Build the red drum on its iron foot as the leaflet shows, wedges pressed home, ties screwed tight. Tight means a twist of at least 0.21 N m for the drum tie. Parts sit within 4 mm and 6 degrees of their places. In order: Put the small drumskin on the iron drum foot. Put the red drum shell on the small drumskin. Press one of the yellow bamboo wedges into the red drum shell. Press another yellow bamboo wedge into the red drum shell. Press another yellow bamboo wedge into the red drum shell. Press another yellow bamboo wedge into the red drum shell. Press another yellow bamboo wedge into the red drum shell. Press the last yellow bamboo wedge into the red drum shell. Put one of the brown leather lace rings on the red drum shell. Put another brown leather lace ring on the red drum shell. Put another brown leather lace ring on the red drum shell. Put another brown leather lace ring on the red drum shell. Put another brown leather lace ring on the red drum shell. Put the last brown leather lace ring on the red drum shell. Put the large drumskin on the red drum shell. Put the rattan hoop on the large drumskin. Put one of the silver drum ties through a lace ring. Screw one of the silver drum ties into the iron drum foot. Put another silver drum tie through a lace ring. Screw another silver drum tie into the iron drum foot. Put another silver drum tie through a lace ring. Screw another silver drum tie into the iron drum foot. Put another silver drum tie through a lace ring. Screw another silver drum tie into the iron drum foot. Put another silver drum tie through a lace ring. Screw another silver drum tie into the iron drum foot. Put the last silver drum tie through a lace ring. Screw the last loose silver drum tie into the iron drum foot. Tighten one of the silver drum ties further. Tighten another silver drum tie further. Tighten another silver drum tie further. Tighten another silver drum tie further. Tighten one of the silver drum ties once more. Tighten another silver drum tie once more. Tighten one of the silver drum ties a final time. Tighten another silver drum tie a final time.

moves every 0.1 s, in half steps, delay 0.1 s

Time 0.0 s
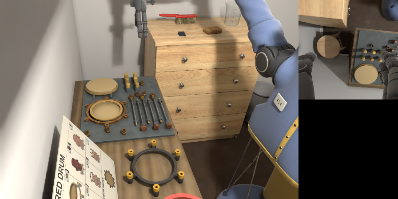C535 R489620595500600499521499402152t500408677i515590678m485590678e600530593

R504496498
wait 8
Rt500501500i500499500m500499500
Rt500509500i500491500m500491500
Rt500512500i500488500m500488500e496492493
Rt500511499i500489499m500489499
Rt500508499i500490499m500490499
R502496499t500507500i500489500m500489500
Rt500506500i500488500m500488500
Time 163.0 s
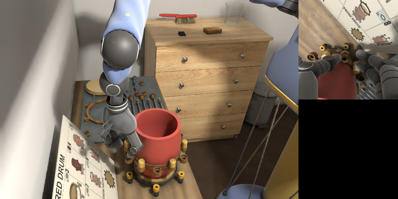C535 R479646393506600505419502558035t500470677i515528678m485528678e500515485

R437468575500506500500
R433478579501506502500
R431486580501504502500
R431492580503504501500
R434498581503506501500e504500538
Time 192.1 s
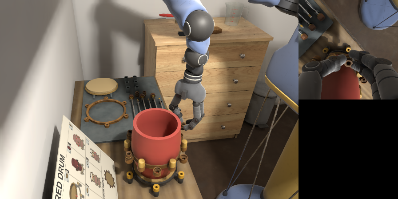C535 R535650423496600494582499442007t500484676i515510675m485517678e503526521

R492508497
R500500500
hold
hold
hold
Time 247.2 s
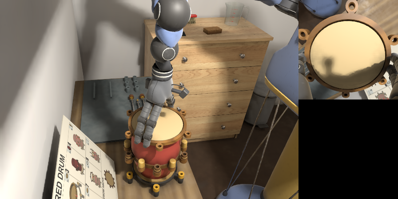C535 R509633405499600500452499412152t500393667i515605669m485605669e504507506

Rt500497497i500504497m500503497
Rt500496497i500505497m500504497
R504496498t500493495i500508495m500508495
Rm500507496
Rt500496497
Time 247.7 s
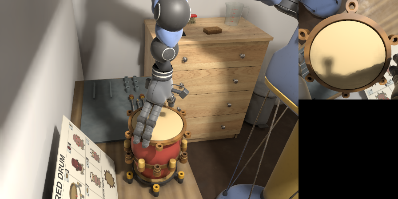C535 R509633406498600499452499412152t500386661i515613663m485612663e504508506

Rt500498498m500503498
R502494499i500501499
R502476499
R504458498
R504452498e512468505
R504458498e515456499
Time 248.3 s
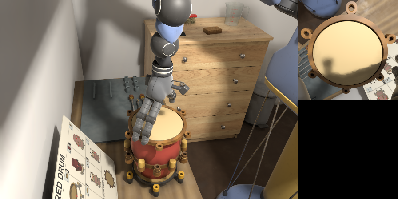C535 R509627406498600499452498412152t500384659i515614663m485614662e506503507

R501474497e513466498
R503490496e504490500
R502498499
hold
hold
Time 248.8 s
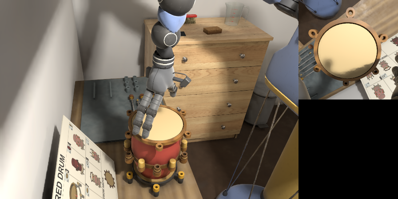C535 R509623405498600499452499412152t500384659i515614663m485614662e507498507

hold
hold
R504498500
hold
hold
hold
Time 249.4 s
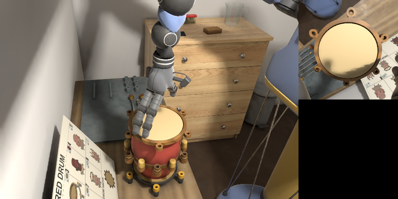C535 R509623406498600499452499412152t500384659i515614663m485614662e507498507

R508488507t500508507i500491506m500491506
R513480516t500512510i500488509m500487509
R509482513t500512509i500488508
R505492504t500512509i500488509m500487509
Rt500512508i500488508m500489508
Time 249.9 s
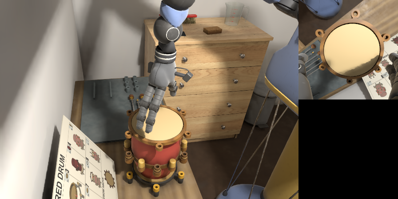C535 R511620408498600499452498412152t500397670i515601672m485601671e509497510

Rt500511507i500488507m500489507
Rt500513504i500486504m500487504
Rt500510501i500486501m500485501
Rt500506500i500488500m500488500
Rt500500499i500490499m500489499
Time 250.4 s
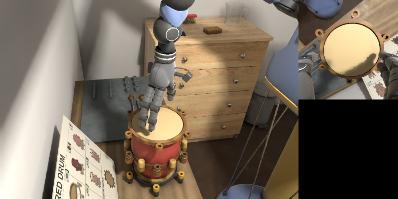C535 R511621408499600499452499412143t500415677i515580678m485580678e509497510

Rt500504500i500489500m500488500
Rt500510500i500488500m500488500
Rt500511500i500488500m500487500 B499498500
Rt500510500i500488500m500488500 B493491500
Rt500509500i500488500m500487500 B483479500
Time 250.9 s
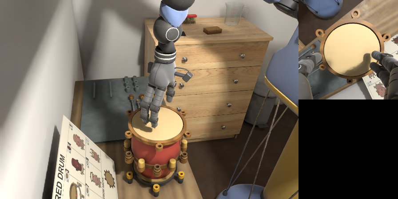C535 R511621409499600500452499412114t500426677i515562678m485562678e509497512

Rt500509500i500488500m500487500 B474468500
Rt500509500i500488500m500488500 B469461500
Rt500510500i500488500m500488500 B467459500
Rt500511500i500488500m500488500 B470463500
Rt500511500i500488500m500488500 B477471499
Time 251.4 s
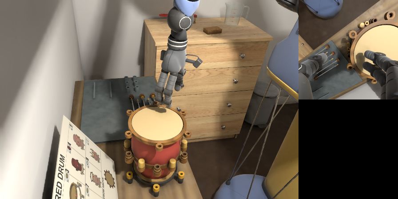C535 R523620433498600499452498412081t500440677i515544678m485544678e521497534

Rt500510500i500488500m500488500 B486483499
Rt500510500i500488500m500488500
Rt500512500i500489500m500490500
Rt500512500i500495500m500495500
Rt500512500i500496500m500496500
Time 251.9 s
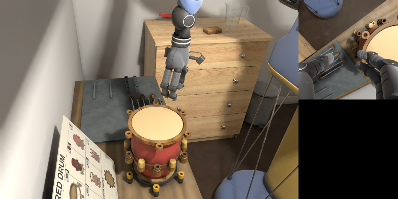C535 R525621436499600500452499412048t500458677i515528678m485528678e523497538

Rt500513500m500498500
Rt500501499m500499500
Rt500503498i500496499m500496499
Rt500505500i500499500m500500501
Rt500505500i500498500m500498500
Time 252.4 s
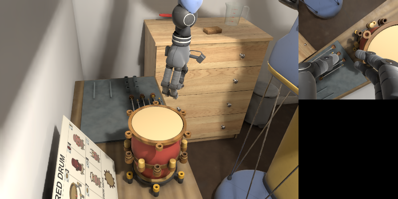C535 R525621437499600499452499412035t500467676i515525678m485525678e523497539

Rt500507499i500496499m500496499
R506504504500490500500t500502500i500501500m500501500
R513516512500474500500
R521532519500456500500t500500501
R523544524500442500500e496522522
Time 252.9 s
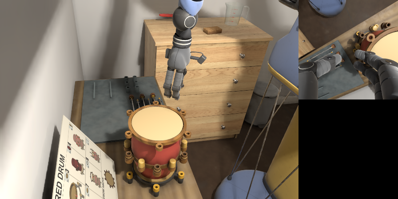C535 R527624439499600499469498405031t500472676i515525678m485526678e523499541

R524550526500434500500e495524525
R523550527497432499500e497528529
R519552528499432498500e495532525
R515556528500432500500e493534522
R509558527500434500500e493534522
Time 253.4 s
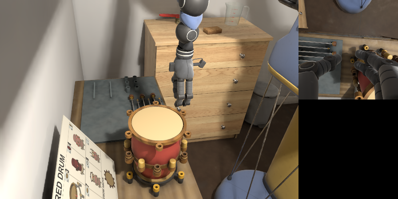C535 R532639447500600497531497405031t500472677i515526678m485526678e522505546

R503562528500434500500e493540522
R497564529499432498500e495540516
R490568528500432500500
R485568528500432500500
R481572528500432500500e493540508
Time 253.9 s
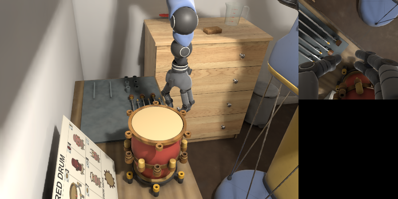C535 R530658455503600498581496441031t500473677i515526678m485526678e520515549

R480572526500436500500e492554515
R481574523500442500500e491578522
R487568518501458502500e492572520
R496552509501478502500e494548505
R500532500e496528500
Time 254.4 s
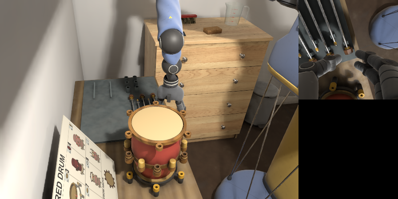C535 R526677461504600499598496482031t500473677i515526678m485526678e517530551

Re498512501
hold
hold
R502498499
hold
hold
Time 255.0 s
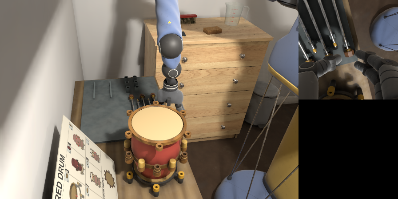C535 R526679461504600499598496482031t500473677i515526678m485526678e517532551

hold
R502498499
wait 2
R502510499
R502522499e498538510
R503526501e500552518
R504524503e501544515
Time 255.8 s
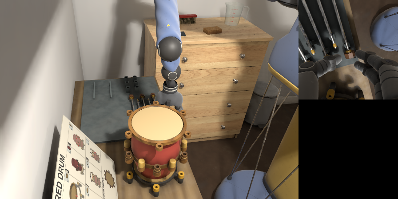C535 R525683461504600499598496482031t500473677i515526678m485526678e517538552

R504514500e501528511
hold
hold
Rt500499500
Rt500504500i500496500m500496500
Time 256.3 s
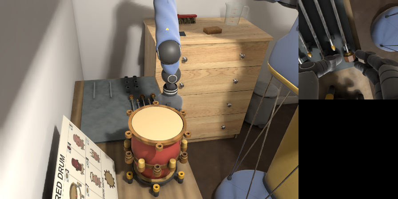C535 R526685461504600499598496482030t500473676i515526678m485526678e517541553

Rm500495500
R502498499t500504500i500496500m500495500
Rt500500499i500499500m500499500
Rt500502499i500497499m500499499
hold
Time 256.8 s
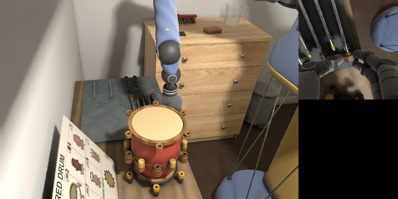C535 R526685461504600499598496482023t500477676i515523678m485521678e517541553

Ri500498499
Rt500499500i500499499m500501500
Rt500501500i500497499m500499500
hold
Rm500499500
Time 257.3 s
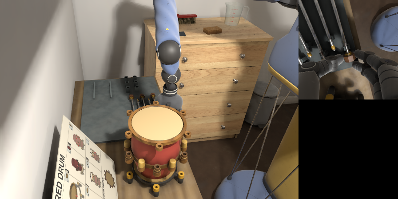C535 R526685461504600499598496482021t500478676i515523678m485520677e517541553

hold
Rt500502500
hold
hold
Rt500502499i500496499m500499500
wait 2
R502496499
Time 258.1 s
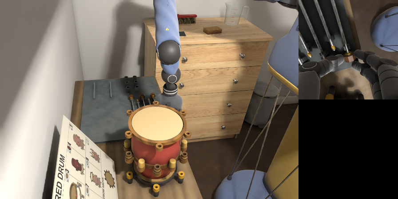C535 R526685461504600499598496482020t500479676i515523678m485519677e517541553

R502486499
R502474499
R501454502503500501500
R500436504505500502500t500501500i500497500
R498422510507500501500t500502500e506444504
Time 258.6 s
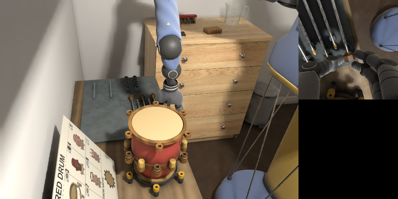C535 R525676462503600501598497482020t500478676i515523678m485519677e518535554

R500416518507500501500i500496499e511438508
R498416528507500501500t500504499m500499500e516436523
R494420537507500501500i500495499
R493424544509500500500t500505498m500498499
R492428547509500500500i500494498
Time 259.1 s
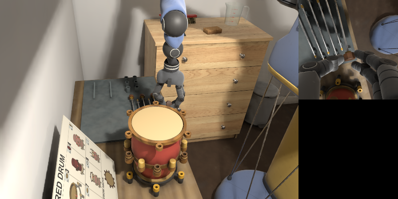C535 R524655471502600506598499482019t500479676i515523678m485518677e522519560

R492436549i500493498m500498499
R492446549506500499500m500499500
R495462539t500505499m500499500e520472530
R498474526504500500500
R499486512
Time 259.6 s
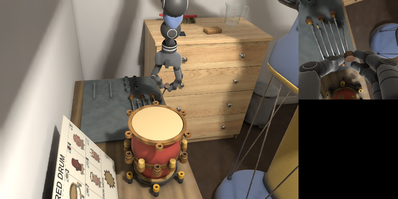C535 R522643482502599510598500482017t500480676i515523678m485517676e528510570

Rt500504499i500494498
Rt500503499m500501501
Rt500502499i500495499
Rt500503499i500494498
R504496498t500508497i500490497m500496499
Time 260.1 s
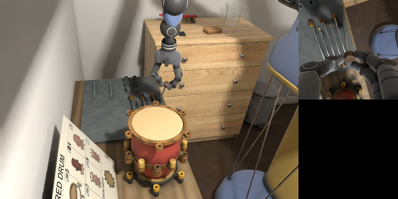C535 R522642483502599511598500482018t500479676i515523679m485518677e529509570

R502494499t500513495i500486495m500492497
Rt500514495i500485495m500492497
R502492499i500484495m500493498
R504474498t500513495m500496499
R503448496i500483494
